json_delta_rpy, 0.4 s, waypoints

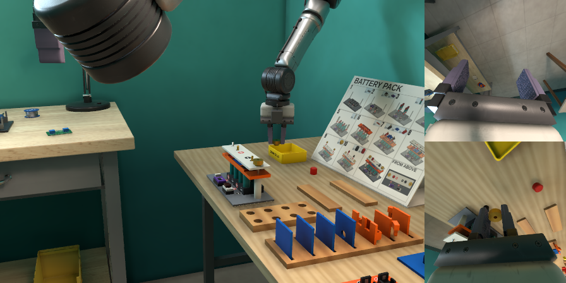R 158 -417 104, 0 0 -100, -100 -6 0, 24. L 442 193 394, 0 0 -100, 0 100 0, 94. Base. Camera 56 836 439, 22 -94 -26, -97 -23 -1

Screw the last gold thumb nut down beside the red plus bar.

{"right": {"position": {"x": 43.4, "y": 28.2, "z": 24.2}, "rotation": {"roll": 0.0, "pitch": 0.1, "yaw": 37.0}, "grip": 0.15}, "left": {"position": {"x": -0.1, "y": 0.1, "z": 0.0}}}
